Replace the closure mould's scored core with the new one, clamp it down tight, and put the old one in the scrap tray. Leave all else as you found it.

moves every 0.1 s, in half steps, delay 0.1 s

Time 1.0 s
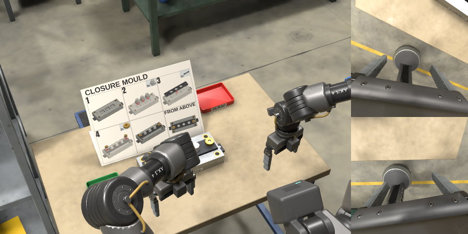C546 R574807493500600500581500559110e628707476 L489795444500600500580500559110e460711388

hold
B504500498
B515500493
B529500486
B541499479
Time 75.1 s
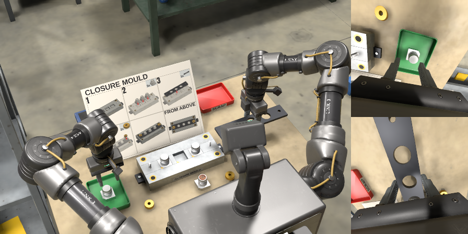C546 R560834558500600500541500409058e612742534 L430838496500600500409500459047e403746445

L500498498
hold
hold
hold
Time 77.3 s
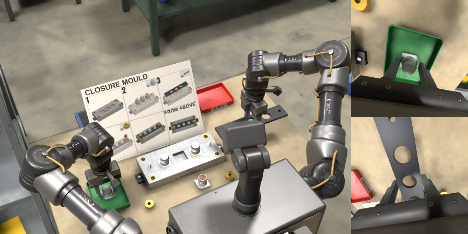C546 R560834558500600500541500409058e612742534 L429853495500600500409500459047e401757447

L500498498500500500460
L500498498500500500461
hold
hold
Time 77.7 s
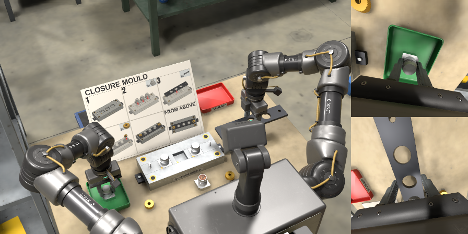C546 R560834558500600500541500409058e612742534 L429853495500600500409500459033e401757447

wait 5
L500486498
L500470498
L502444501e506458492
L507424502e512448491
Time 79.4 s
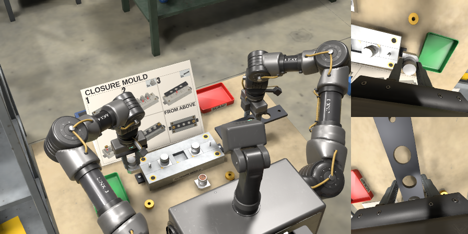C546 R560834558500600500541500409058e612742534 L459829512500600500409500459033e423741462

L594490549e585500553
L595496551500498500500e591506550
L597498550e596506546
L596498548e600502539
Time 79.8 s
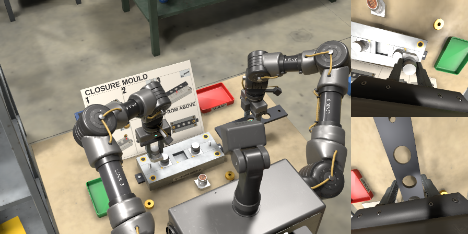C546 R560834559500600500541500409058e612742534 L476829522500600499409499458033e442742473

L589504542e594506532
L573512536e581516527
L549526523e552526520
L526538512502500500500e526530514
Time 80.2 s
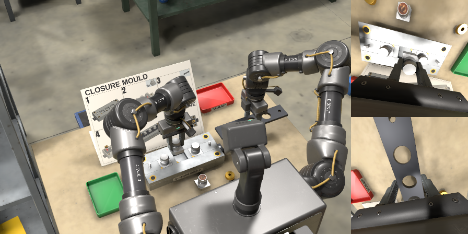C546 R560834559500600500541500409058e612741534 L492832530500600499409499458033e459746479

L507544502e507532511
L500538500e498526509
L499526496e497518505
L499512496e499510502
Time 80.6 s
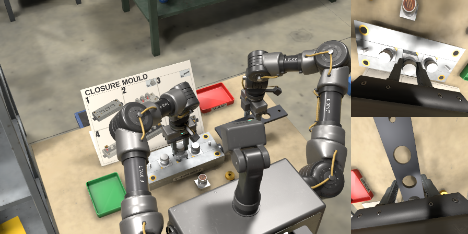C546 R560834559500600500541500409058e612741534 L493841531500600500409500458033e460751481

L499504496e500504500
hold
hold
hold
hold
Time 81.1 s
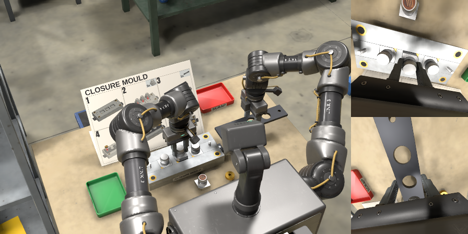C546 R560834559500600500541500409058e612742534 L493842530500600500409500458033e460752481

hold
L499494496
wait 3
L501496498
L501498498
L501500498
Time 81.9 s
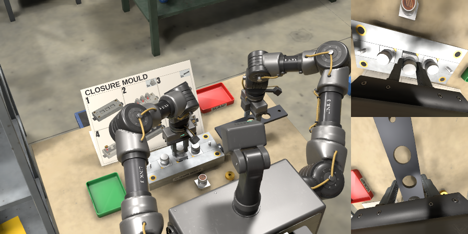C546 R560834559500600500541500409058e612742534 L493842530500600500409500458033e460752481

L500504498
L500506498
L501508496
L501508496
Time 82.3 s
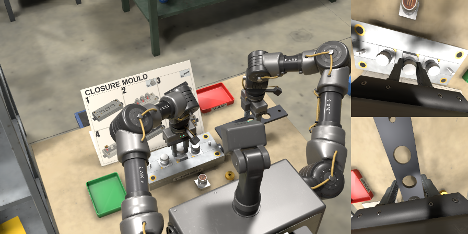C546 R560834558500600500541500409058e612742534 L493844531500600500409500458033e460753482

L501508496
L501506496
L501508496
L501508496
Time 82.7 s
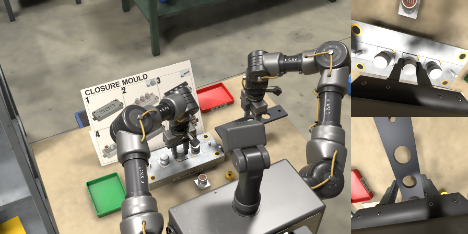C546 R560834559500600500541500409058e612742534 L493846531500600500409500458033e460755482

L501504496
hold
hold
L500496498
hold
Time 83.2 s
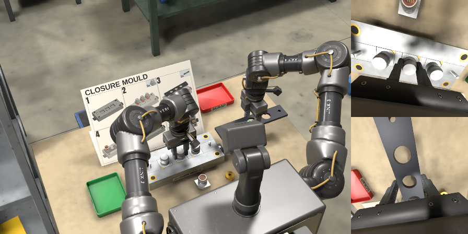C546 R560834558500600500541500409058e612742534 L493847531500600500409500458033e460755482

hold
hold
L500498498500500500515
hold
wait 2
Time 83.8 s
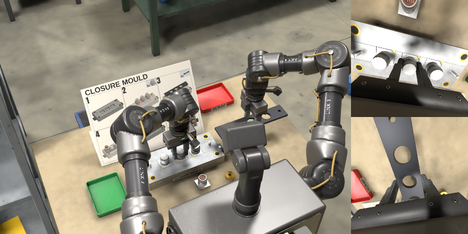C546 R560834558500600500541500409058e612742534 L493847531500600500409500458047e460755482

L500498498
L499488496
L499474496
L498454492500494500500
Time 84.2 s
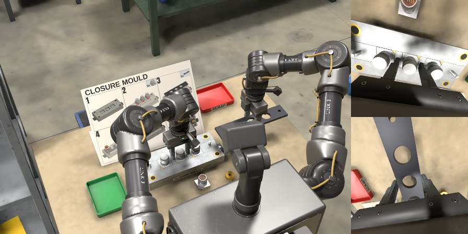C546 R560834558500600500541500409058e612742534 L493845531500600500409500458048e460754482

R499492496 L494442485500482500500
R492492494 L482450469500456500500
R479492489 L470470454500430500500e443472479
R451492477 L460490438500408500500e430478474
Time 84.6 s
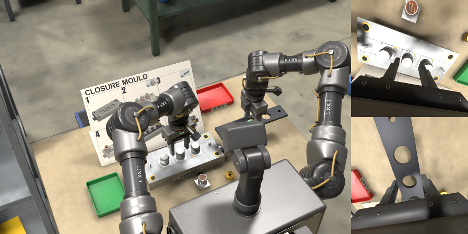C546 R559834558500600500541500409058e611742535 L491836526500600500421500439048e453748478

R426492469 L456500429500394500500e425486471
R408492461 L455504425500388500500e424494469
R399492457 L455504425500388500503e430490468
R394492456500498502500 L457504424500386500500e430498468
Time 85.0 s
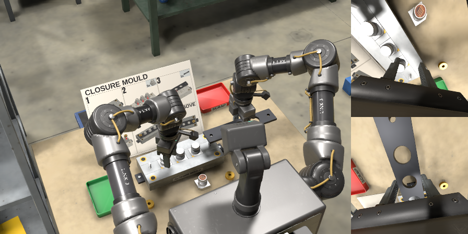C546 R541834551500600500541500409058e596741536 L481836511500600501493501400051e438745472

R394494454 L457504426500386498495e434500467
R394494456 L457506426500388498500e441492463
R392494455 L457506426498388500500e443494461
R394492454 L457508426498390500506e443506462
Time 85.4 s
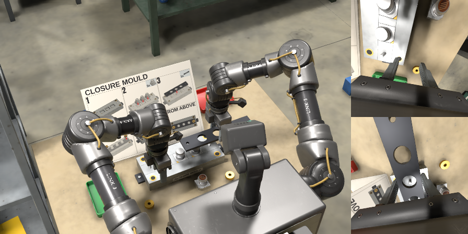C546 R522834543500600500541500409058e576741535 L473837497500600501560501420046e425744464

R396490454 L461514433500400498500e447516468
R401492457 L471528449500424498500
R412500462 L482538467498452500500
R436508473 L492538483498476500500
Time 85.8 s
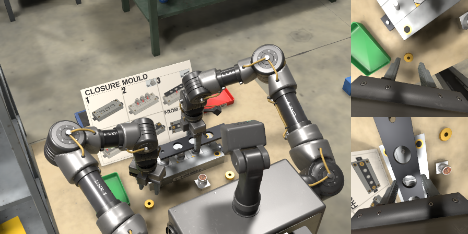C546 R500834533500600500541500409058e557742530 L466841485500600501595500470046e416749460

R461512483 L499528496
R484510492 L504514499
R497506497
L501498498
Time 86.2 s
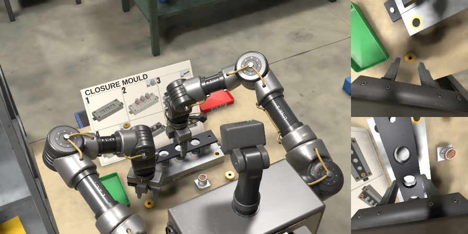C546 R493838530500600500541500409058e551745529 L466846484500600500597500477046e415752461

hold
hold
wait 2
L502500500
hold
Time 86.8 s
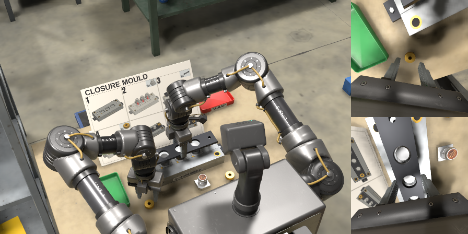C546 R493838530500600500541500409058e551745529 L466846484500600500597500476046e415752461

hold
hold
R501496498
R504498499
R504500499
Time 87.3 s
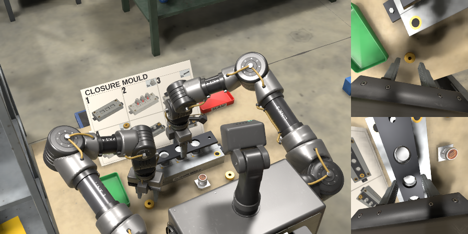C546 R493839531500600500541500409058e551746529 L466847484500600500597500476046e415752461

R502502500
R500504500
R500504500
R500504498
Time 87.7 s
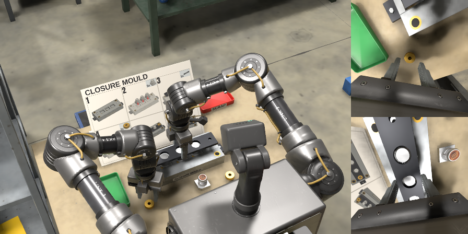C546 R493841531500600500541500409058e551747529 L466847485500600500597500476046e415752461

R501504498
R502506500
R502506500
R501506498
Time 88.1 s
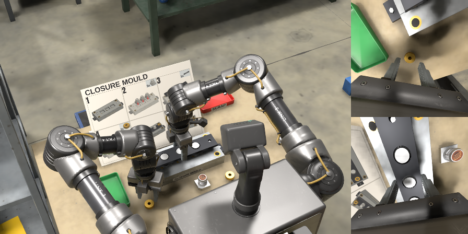C546 R493844531499600500541500409058e551749530 L466847484500600500597500476046e415752461

R501504498
R502504500
R502504500
R502504500
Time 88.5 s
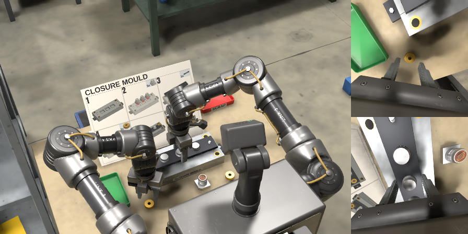C546 R493846531499600500541500409058e550751530 L466847484500600500597500476046e415752461

R501504498
R501504498
R502504500
R502502500
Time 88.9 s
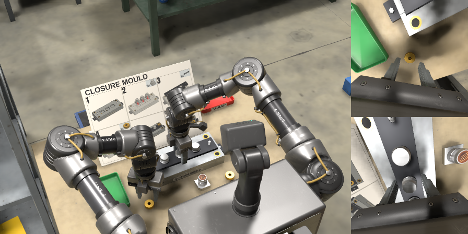C546 R493848531500600500541500409058e549752530 L466846484500600500597500476046e415752461

hold
hold
R500494500500500500500
hold
hold
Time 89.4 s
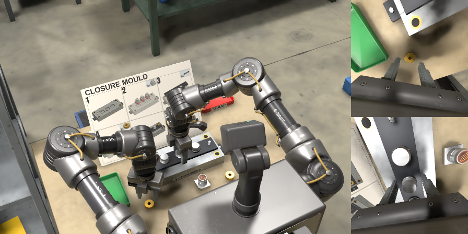C546 R493848531500600500541500409058e550752530 L466847484500600500597500476046e415753461

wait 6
R500498500500500500516
hold
R501500498
R501502498
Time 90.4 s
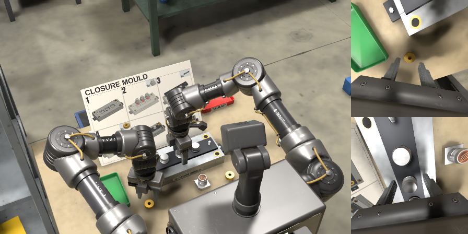C546 R493847531500600500541500409074e550752530 L466846484500600500597500476046e415752461

R500496500
R500486500
R501468498
R505444497502498500500
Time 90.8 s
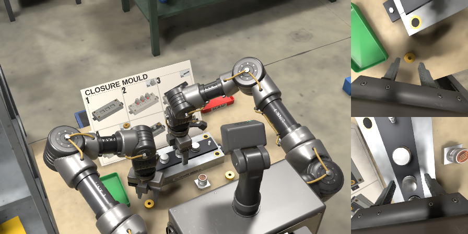C546 R493845531500600500541500409074e550750530 L466847484500600500597500476046e415753461

R519434493500488500496
R541446484500472500500
R568472475500454500492
R589496468500438500500
